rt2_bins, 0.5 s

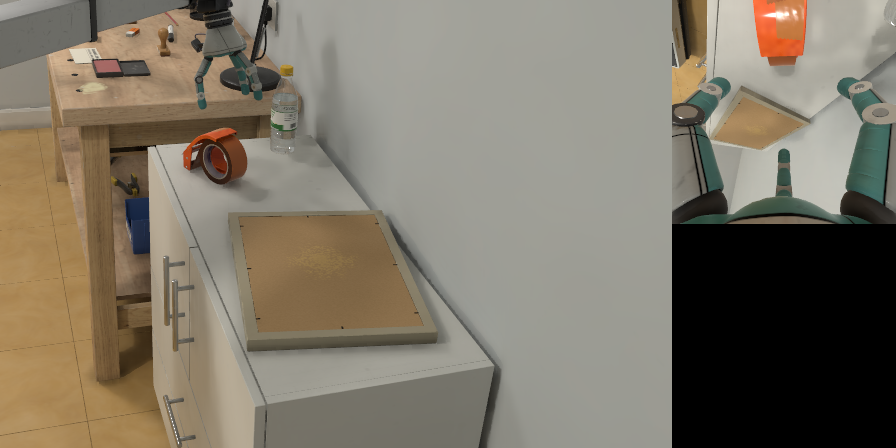R 816 532 216, 18 -28 -94, 98 1 18, 128, tips 0 -72 147, 62 36 147, -62 36 146. Camera 345 -1273 924, 33 82 -48, 94 -34 8

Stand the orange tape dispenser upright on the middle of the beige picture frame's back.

0 128 128 89 125 126 128 26 128 128 128 128 128 128 128 128 128
